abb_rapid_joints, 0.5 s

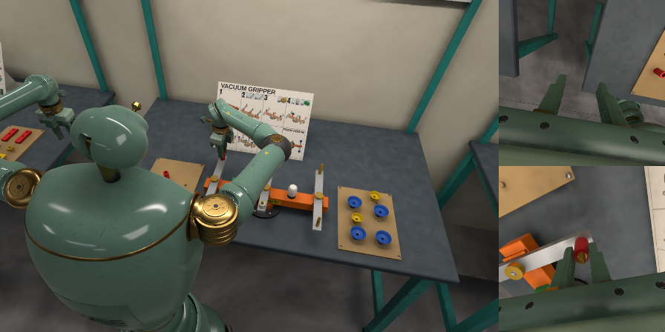R joints 95 27 -93 83 -124 103 124, 540 -137 126, 0 0 -100, 98 -19 0, 21. L joints 128 79 -109 115 142 -121 76, 390 402 243, 0 0 -100, -1 -100 0, 45. Torso joints 338. Base. Camera -360 -377 1019, 69 10 -72, 17 -99 3
T_ROB_R: MoveAbsJ [95.0,27.0,-93.4,82.7,-123.6,103.4,124.4], vmax, fine, tool0;
T_ROB_R: g_MoveTo 20.8;
T_ROB_L: MoveAbsJ [128.2,79.2,-109.1,114.7,141.8,-121.4,76.2], vmax, fine, tool0;
T_ROB_L: g_MoveTo 44.7;
Set_torso [338.4];
Set_base [0.0,0.0,0.0];

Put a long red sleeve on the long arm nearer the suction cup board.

T_ROB_R: MoveAbsJ [94.9,26.9,-93.4,82.6,-123.6,103.3,124.4], vmax, fine, tool0;
T_ROB_R: g_MoveTo 36.8;
Set_base [-0.1,0.0,0.0];
